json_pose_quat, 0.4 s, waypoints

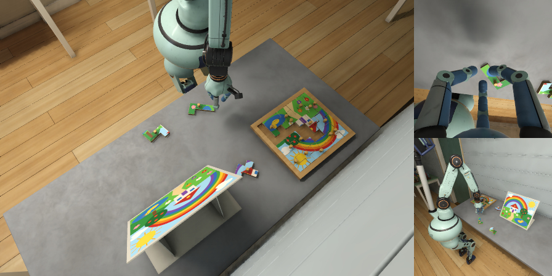R 263 -149 81, 1 1 -100, -35 -94 -1, 26, tips 0 -21 147, 18 10 146, -18 10 147. Base. Camera 679 -517 932, -34 25 -91, 63 78 -2
{"arm": {"position": [0.263, -0.149, 0.081], "rotation": [0.005, -0.984, 0.177, -0.002], "gripper": 0.026, "thumb": [0.000, -0.021, 0.147], "index": [0.018, 0.010, 0.146], "middle": [-0.018, 0.010, 0.147]}, "base": [0.000, 0.000, 0.000]}

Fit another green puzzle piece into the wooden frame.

{"arm": {"position": [0.208, -0.195, 0.071], "rotation": [0.001, -0.954, 0.299, -0.001], "index": [0.019, 0.011, 0.146], "middle": [-0.019, 0.010, 0.147]}}
